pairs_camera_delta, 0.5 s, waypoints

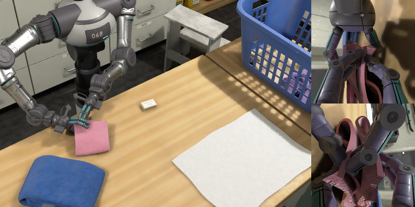R -242 87 1356, 96 28 4, 20 -57 -79, 33, tips 0 -23 96, 8 21 97, -8 21 97. L -261 64 1379, -33 81 -47, -10 47 88, 0, tips 0 6 97, 8 -5 98, -8 -4 98. Camera 1076, 5 -70 -71

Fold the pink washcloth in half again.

R: position x=+0 y=+1 z=+1 grip=-27 thumb thumb_x=+0 thumb_y=+10 thumb_z=+0 index index_x=+0 index_y=-9 index_z=+0 middle middle_x=+0 middle_y=-9 middle_z=+0 | L: position x=+0 y=-1 z=-3 thumb thumb_x=+0 thumb_y=-22 thumb_z=-14 index index_x=+0 index_y=+18 index_z=-10 middle middle_x=+0 middle_y=+18 middle_z=-10
